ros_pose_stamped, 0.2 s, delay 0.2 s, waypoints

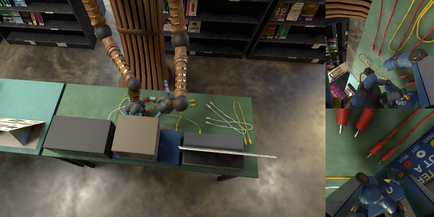R 683 87 840, 57 2 -82, 82 2 57, 0, tips 0 15 157, 10 2 179, 0 -24 111, -11 2 179. L 549 216 917, -36 -53 -77, 4 81 -58, 25, tips 0 23 162, 146 0 158, 0 -22 163, -146 0 158. Base. Camera 1104 346 2061, -41 -7 -91, -11 99 -3
right_pose: {position: {x: 0.6827, y: 0.0865, z: 0.8398}, orientation: {x: 0.667, y: 0.684, z: 0.213, w: 0.206}}
right_gripper: {position: 0.0000}
right_thumb: {thumb_x: 0.0000, thumb_y: 0.0150, thumb_z: 0.1566}
right_index: {index_x: 0.0099, index_y: 0.0019, index_z: 0.1785}
right_middle: {middle_x: -0.0001, middle_y: -0.0237, middle_z: 0.1112}
right_ring: {ring_x: -0.0109, ring_y: 0.0016, ring_z: 0.1786}
left_pose: {position: {x: 0.5490, y: 0.2156, z: 0.9168}, orientation: {x: -0.074, y: -0.937, z: 0.296, w: 0.170}}
left_gripper: {position: 0.0252}
left_thumb: {thumb_x: 0.0000, thumb_y: 0.0225, thumb_z: 0.1625}
left_index: {index_x: 0.1456, index_y: -0.0001, index_z: 0.1580}
left_middle: {middle_x: 0.0002, middle_y: -0.0222, middle_z: 0.1626}
left_ring: {ring_x: -0.1459, ring_y: 0.0000, ring_z: 0.1576}
base: {forward: 0.0000, left: 0.0000, turn_left: 0.000}

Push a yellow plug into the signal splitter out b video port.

right_pose: {position: {x: 0.6810, y: 0.0867, z: 0.8393}, orientation: {x: 0.665, y: 0.685, z: 0.217, w: 0.204}}
right_thumb: {thumb_x: 0.0000, thumb_y: 0.0190, thumb_z: 0.1506}
right_index: {index_x: 0.0190, index_y: 0.0011, index_z: 0.1796}
right_middle: {middle_x: -0.0001, middle_y: -0.0257, middle_z: 0.1131}
right_ring: {ring_x: -0.0191, ring_y: 0.0008, ring_z: 0.1792}
left_pose: {position: {x: 0.5490, y: 0.2152, z: 0.9165}, orientation: {x: -0.074, y: -0.937, z: 0.296, w: 0.169}}
left_gripper: {position: 0.0249}
left_thumb: {thumb_x: 0.0000, thumb_y: 0.0226, thumb_z: 0.1624}
left_index: {index_x: 0.1448, index_y: -0.0001, index_z: 0.1579}
left_middle: {middle_x: 0.0002, middle_y: -0.0221, middle_z: 0.1625}
left_ring: {ring_x: -0.1456, ring_y: 0.0000, ring_z: 0.1579}
base: {forward: -0.0003, left: 0.0001, turn_left: 0.000}
